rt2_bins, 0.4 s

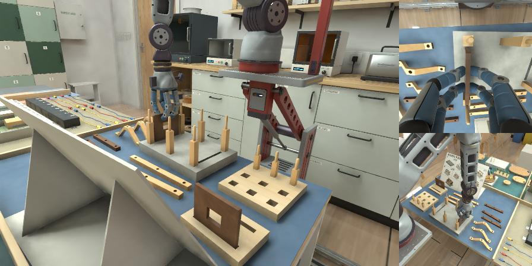R 589 -140 119, 0 4 -100, 0 100 4, 1, tips 19 -5 146, 18 13 146, -18 11 146, -18 -6 146. Base. Camera 1093 470 356, -70 -62 -36, -67 74 3

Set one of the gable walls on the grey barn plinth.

0 128 128 126 128 128 128 255 128 128 128 128 128 128 128 128 128 128 128 128 128 128 128
